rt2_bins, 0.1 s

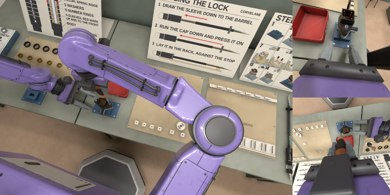R 397 13 234, -2 1 -100, -13 99 1, 30. L 392 112 34, 6 -76 -64, -100 -8 0, 50. Base. Camera 218 -217 787, 34 13 -93, 34 -94 0

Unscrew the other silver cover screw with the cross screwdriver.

0 128 128 128 128 128 174 255 128 128 128 128 128 128 120 128 128 128
